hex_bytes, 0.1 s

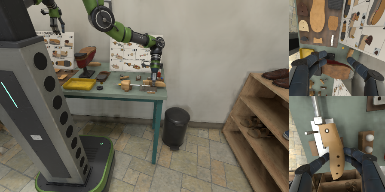R 71 426 797, -1 100 2, 9 -2 100, 29, tips 0 -23 144, 12 22 146, -12 24 146. L -586 172 1048, 0 100 0, 3 0 100, 50, tips 0 34 145, 12 -33 147, -12 -33 147. Base. Camera 1265, 1 56 83, 100 -2 0

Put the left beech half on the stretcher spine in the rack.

80B805818800800800E3F80080080080080080080080080080080080080080080099F800800800800800800800800800800800800
